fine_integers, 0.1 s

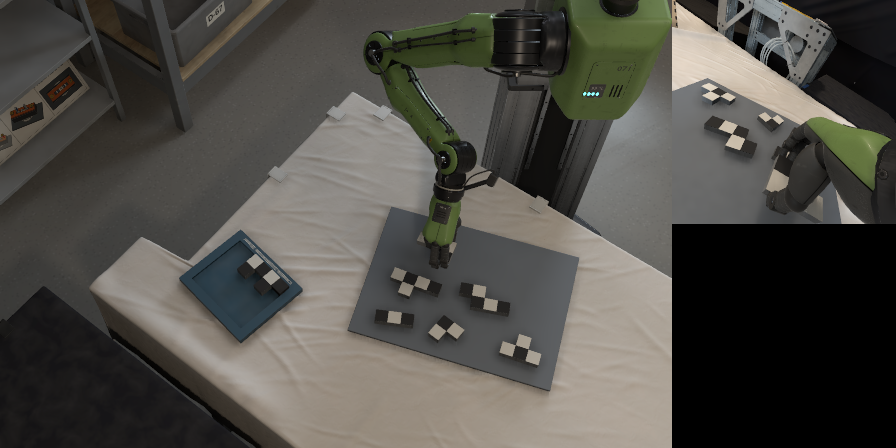R 282 -273 78, 5 11 -99, 92 -39 0, 50, tips 15 12 124, 23 77 125, 6 77 125, -10 43 56. Base. Camera 1223 -470 1753, -52 -2 -86, -2 100 -1
28215,-27322,7766,-25625,-17023,-1558,4989,1529,1240,12430,2344,7728,12516,601,7729,12521,-1008,4302,5570,0,0,0

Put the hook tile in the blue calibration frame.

28262,-27362,7695,-25611,-17017,-1526,3513,1529,3539,12030,2263,6617,12329,563,6471,12214,-1005,4263,5604,2601,-54,-443
